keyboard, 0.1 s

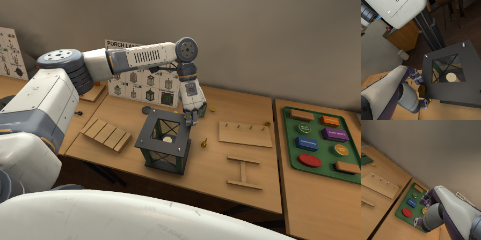R 482 348 187, 0 100 0, 26 0 97, 22, tips 15 21 124, 15 73 125, 6 43 74, -10 40 66, -21 40 59. L 26 471 346, 0 100 0, -28 0 96, 44, tips 15 -18 124, 23 -76 125, 6 -76 125, -10 -41 65, -21 -39 60. Base. Head 14 55. Camera 1455, 0 82 57, 100 0 0

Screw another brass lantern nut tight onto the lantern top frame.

R> x1 L> r8
